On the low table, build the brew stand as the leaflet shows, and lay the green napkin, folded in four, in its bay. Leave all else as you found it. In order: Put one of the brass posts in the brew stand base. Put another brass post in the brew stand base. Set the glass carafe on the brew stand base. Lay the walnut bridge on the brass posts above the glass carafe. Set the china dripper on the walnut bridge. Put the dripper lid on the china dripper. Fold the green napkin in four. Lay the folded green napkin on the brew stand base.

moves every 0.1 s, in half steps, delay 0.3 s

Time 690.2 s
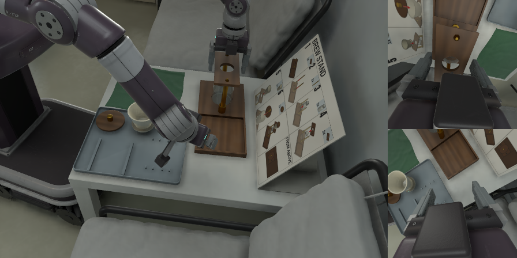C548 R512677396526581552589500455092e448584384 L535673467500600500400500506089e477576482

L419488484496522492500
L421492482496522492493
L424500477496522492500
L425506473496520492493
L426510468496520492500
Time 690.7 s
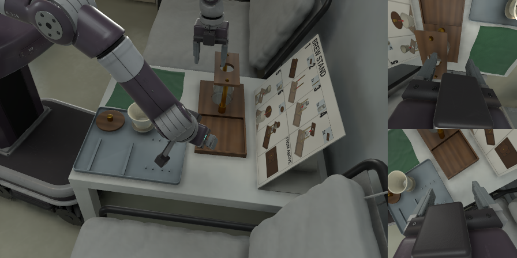C548 R512677396526581553589500455092e448584384 L517667463508600496403509523064e464560481

L426512466496520492493
L427512467496518492500
L429512468496518492493
L428514465496520492500
L428514465495520494493
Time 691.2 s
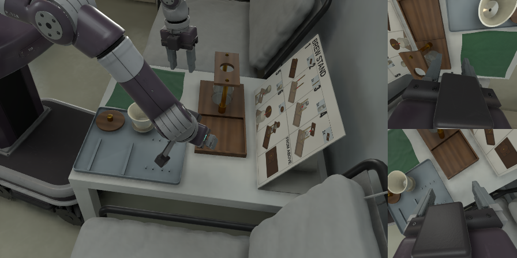C548 R512677396526581553589500455092e448584384 L497670455516598490411519541050e452555477

L427514464495518494500
L428518465496516492496
L435532473498514493500
L441546482498512496497
L450548489497508498500
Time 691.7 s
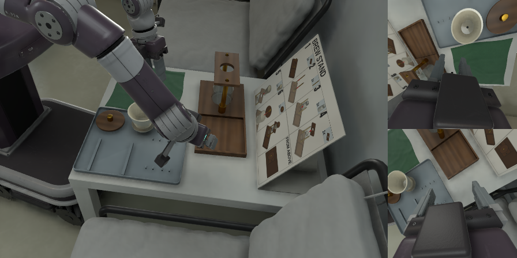C548 R512677396526581553589500455092e448584384 L478674446522596483421527555032e444554470

L459542494497506498500
L470532497498506499500
L478522499498504499500
L489512501
L496502502500500500503
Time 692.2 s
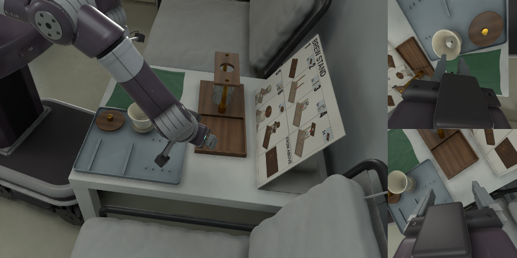C548 R512677396526581552589500455092e448584384 L464686443524595480427531561029e441564463

hold
L498498499500500500496
hold
Le524496478
Le524496478
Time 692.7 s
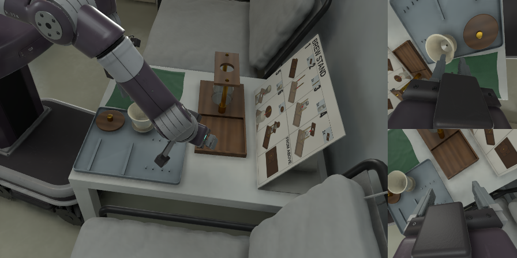C548 R512677396526581553589500455092e448584384 L462688443524595480428532562031e441565462

L499500502
hold
L499500502500500500503
L500506500
L501514498500500500495
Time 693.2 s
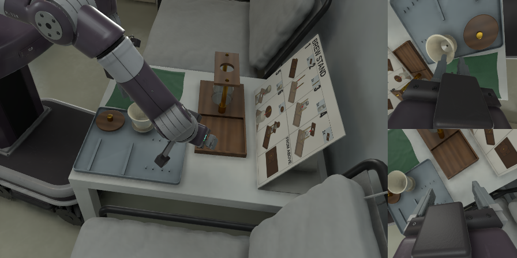C548 R512677396526581553589500455092e448584384 L462688442524595480428532562028e442565460

Re500504500 L505522496e518522483
L506526495498500499497e519528485
L506528495e514530488
L506526495
L505524494
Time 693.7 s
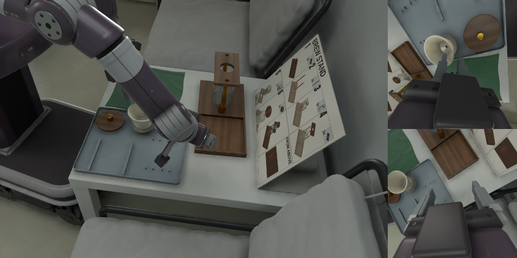C548 R512677396526581553589500455092e448585384 L463693442524595480428531562025e445570457

L505520494
L502514497
L500510500
L500504500
L500500500
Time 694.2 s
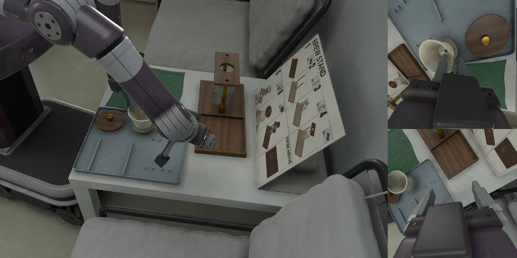C548 R512677396527581552589500455092e447585384 L465700440524595479428532562025e447576455

L499500502499502502485
hold
L499498502500500500500
hold
L500498500
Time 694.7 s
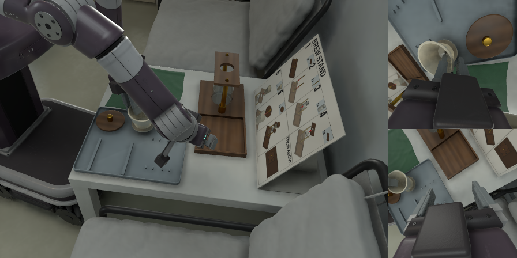C548 R512677396526581553589500455092e447585384 L465701440524595479428532562025e448577455

hold
L500498500500500500490
hold
hold
hold
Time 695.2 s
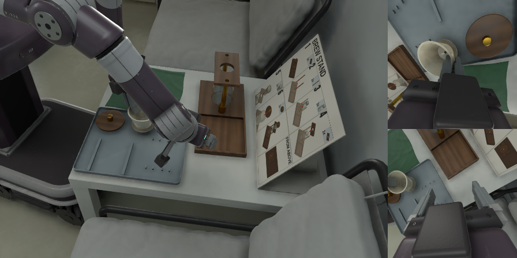C548 R512677396526581553589500455092e447585384 L465701440524595479428532562008e448577455

L498502503
hold
hold
L499484502502504501500
L498464503502508501500
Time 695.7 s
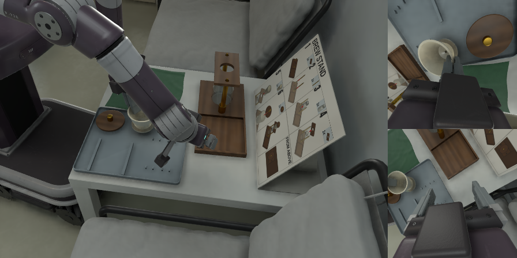C548 R512677396526581553589500455092e447585384 L465700440524594478428533562007e448577455

L502446501500510500500
L505436504500512500500
L514434511498504499500
L525440519498494499500
L532444527500488500500
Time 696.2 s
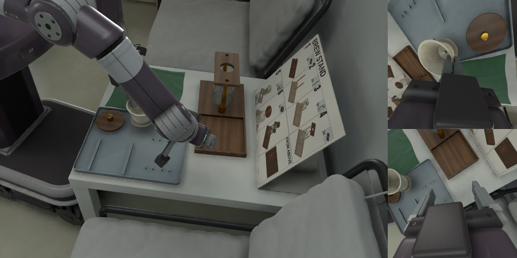C548 R512677396526581553589500455092e447585384 L465690440522595477433531567006e446566460

L536446532501484498500
L538448532501482498500
L540452533500482500500
L546456535500482500500
L550460536501482498500
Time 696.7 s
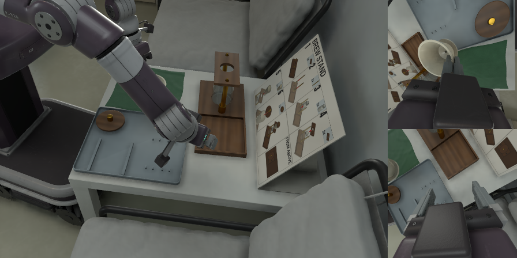C548 R512677396526581553589500455092e447585384 L474675448524595480426532559006e445553471

L549462538501482498500
L549460538500480497500
L552464540498480499500
L558470539500482500500
L561476539498484499500
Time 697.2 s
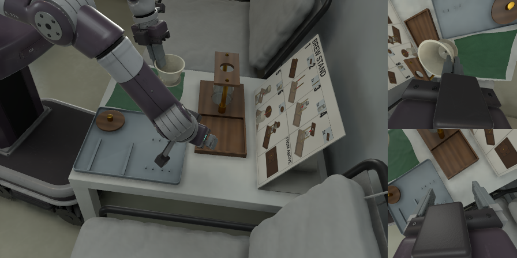C548 R512677396526581553589500455092e447585384 L486664457528595485417531546006e446546480

Re500500500 L562482540500484497500e515508524
L562484537500484497500
L563484533501486498500
L565484527501486498500
L564490521500488497500
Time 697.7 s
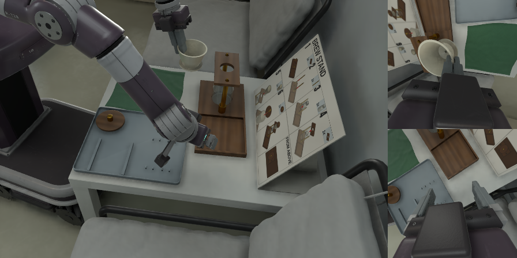C548 R512677396527581552589500455092e448585384 L503659467529595489411531532006e449546486

L567494514500492497500
L568498507501494498500
L558504504501494498500
L544508501
L530510500
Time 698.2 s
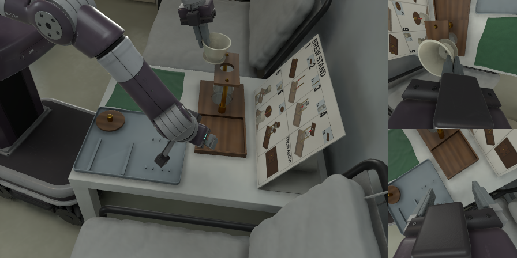C548 R512677396527581552589500455092e448585384 L521657472530595492408531524006e458551488

L518510499
L508504499
L503500500
L500498500498500499500
hold
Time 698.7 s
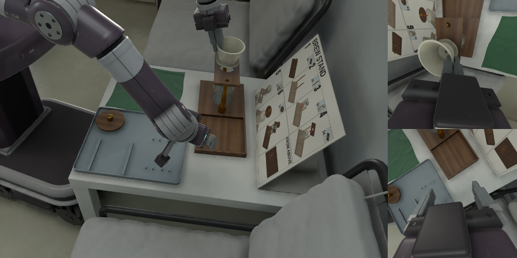C548 R512677396526581552589500455092e447585384 L529660472530595493408531522006e464555487

hold
L497500500
L497504500
L497506500500500497500
L499508502
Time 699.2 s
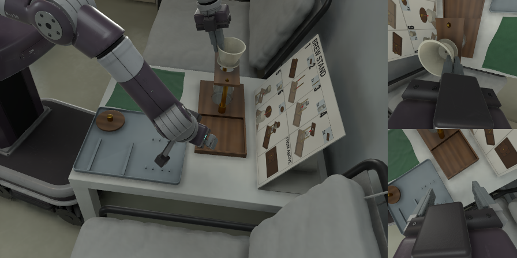C548 R512677396526581552589500455092e448585384 L529661472531595492408532522006e464556488

L497508500
L498508499
L498506499
L497506500
L497504500
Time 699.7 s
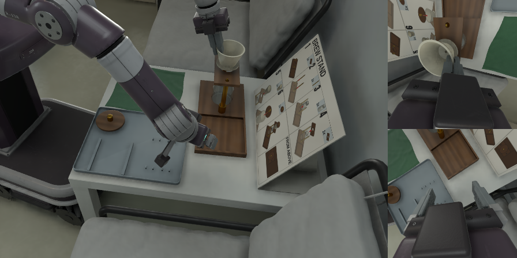C548 R512677396526581552589500455092e448585384 L528664472532595492408532522006e465557487

L497500500500500497500
L498498499
hold
hold
hold
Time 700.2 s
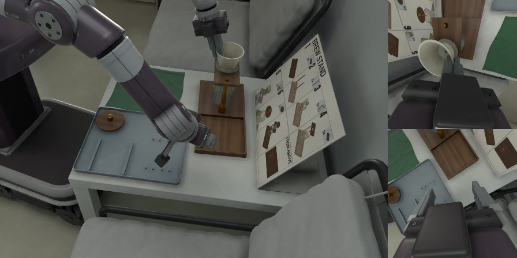C548 R512677396526581552589500455092e448585384 L528665472532594492408533522006e465558487

L499500502
L500504500
L498506499
L497506500
L499504502
L499506502
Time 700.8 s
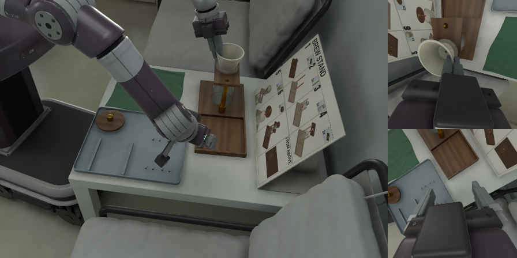C548 R512677396526581552589500455092e448585384 L528667472532594492408533522006e466559487

hold
hold
L496502502
L496502502502498501517
hold
hold
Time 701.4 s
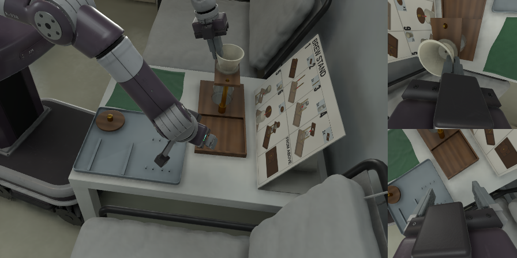C548 R512677396526581552589500455092e448585384 L528667472533594492409534522006e466559487

hold
hold
hold
hold
hold
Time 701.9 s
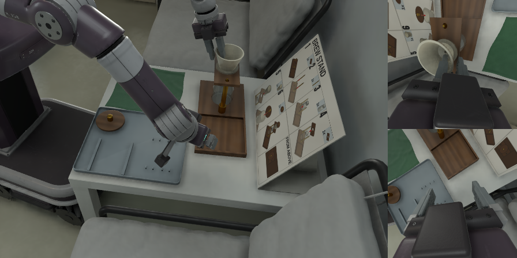C548 R512677396526581552589500455092e448585384 L528667472533594492408534521023e466559487

L492478501500500500504
L482456501
L470446502499496502500
L458448503496490502504
L444464497492482504500
L435484493489476504504
L432496490488472506500
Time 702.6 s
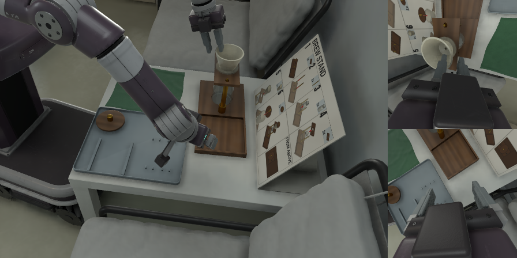C548 R512677396526581553589500455092e448585384 L524658472533594492408534519032e458550488

L430502486488472506500
L426514481488474506500
L421528475487476507500
L422534470487478507500
L423534469487478507500
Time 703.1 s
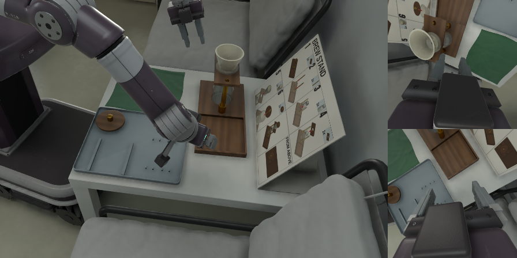C548 R512677396526581553589500455092e448585384 L506656469532594490405531493035e448544487

L423534466487478507500
L424532464487478507500
L424534464487480507500
L427534467487482507500
L454520478491488506500
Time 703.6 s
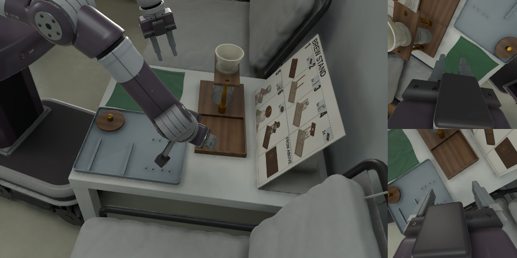C548 R512677396526581553589500455092e448585384 L487664462529595486407524471035e442548484

hold
L497498498
L492502497499500502505
L480510490498498503500
L468516483496498505496e497508488
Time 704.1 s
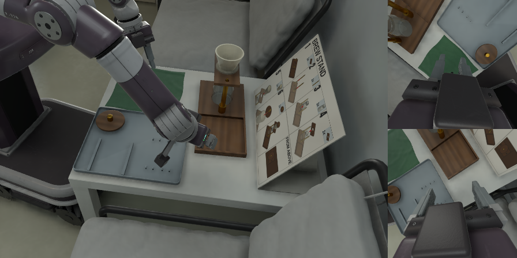C548 R512677396526581553589500455092e448585384 L473671456527594481411517457035e432554484

Re501502498 L463518482495498504500e509502474
L458522476492496504500
L441532462491496508500
L429538458491496508500
L427540457490496507500
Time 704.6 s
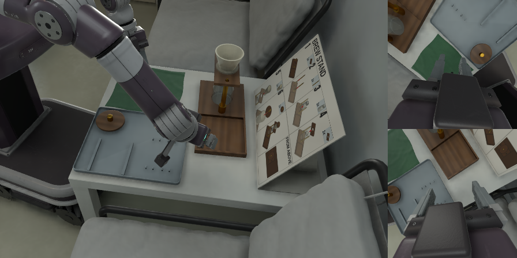C548 R512677396526581553589500455092e448585384 L466675452525595479412513455037e432556480

L430544459488496509503
L442548463491498508500
L458552473492498507500
L478556486
L492554494
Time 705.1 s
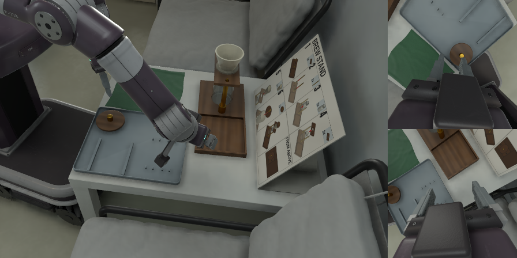C548 R512677396526581552589500455092e448585384 L449687441519594473413503451040e429566469

L498542499
L500528500
Le528512461
L499502502
hold
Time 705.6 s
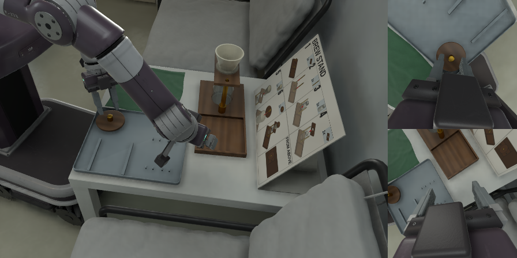C548 R512677396527581552589500455092e448585384 L445701438517594471413500450040e430578463

hold
L500502500
L500508500500500500497
L499514502
Re500504500 L500518503e514518478
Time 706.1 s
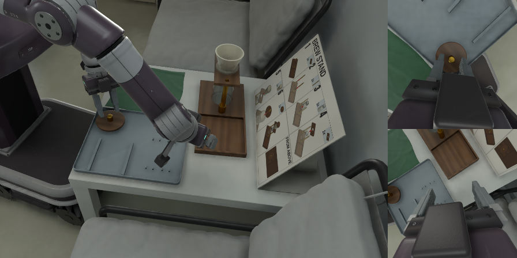C548 R512677396526581553589500455092e448585384 L445702438517594470413500450040e432579460

L500518503
L500518503500500500497
L500514500
L498508499
hold
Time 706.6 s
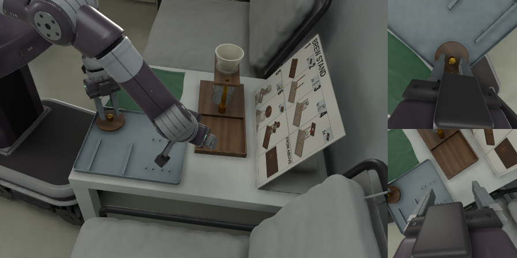C548 R512677396527581552589500455092e447585384 L445707438517594471413500450033e434584457

hold
L499498502500500500466
hold
hold
hold
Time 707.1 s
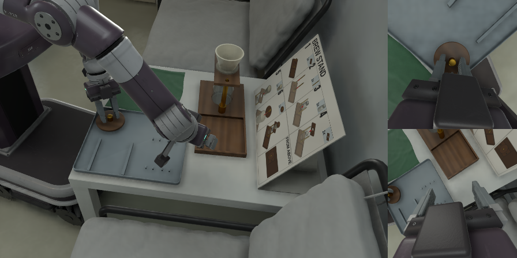C548 R512677396526581553589500455092e447585384 L445709438517594471413500450020e434585456

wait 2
L500480500
L502458501498498499500
L509442504498496499500
L521432509500492500500
L536430512502486501500
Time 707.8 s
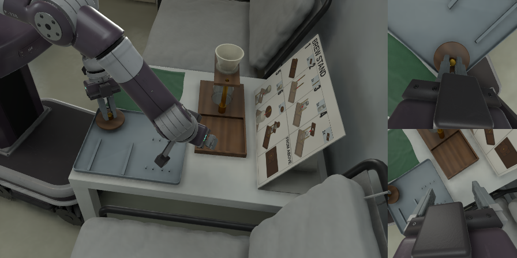C548 R512677396526581553589500455092e447585384 L445704438517594470414500450016e433581458

L547434518502482501500
L553438520501478498500
L554440521501478498500
L557442521501478498500
L559442522501478498500
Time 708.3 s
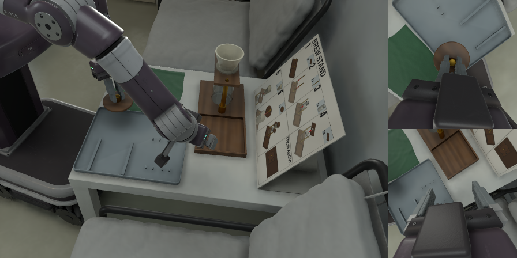C548 R512677396526581553589500455092e447585384 L455686442521594473421499438016e435563467

L559444525500478500500
L561448529500478500500
L564454534501478498500
L566458538501478498500
L568458542501478498500
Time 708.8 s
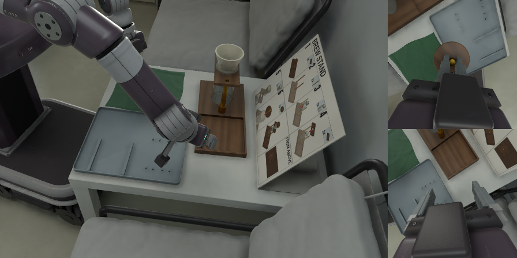C548 R512677396526581553589500455092e447585384 L471671448526594477435499424016e437552477

L567456544500478500500
L568456542500480500500
L568456540500480500500
L556464535500482500500
L545472530500486500500
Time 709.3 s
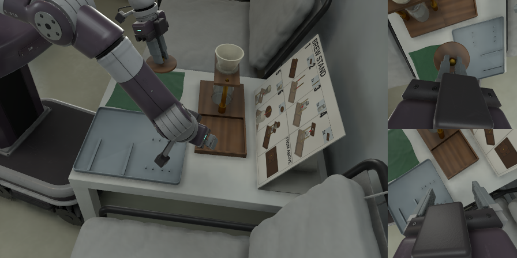C548 R512677396527581552589500455092e447585384 L489659457530594484452500412016e441544483

L541474526501488498500
L543480523501490498500
L547486518500490500500
L549488515500490500500
L557490514501492498500
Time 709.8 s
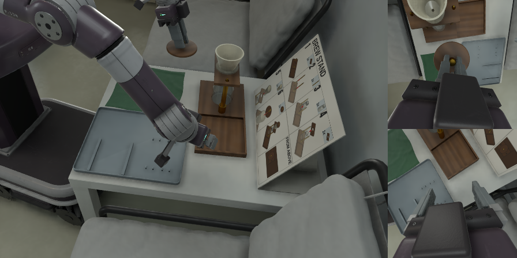C548 R512677396527581552589500455092e447585384 L502652465532594488464500407016e444543487

L569490512500492497500
L576492513498490499500
L580492514500490500500
L574498512501492498500
L561510506
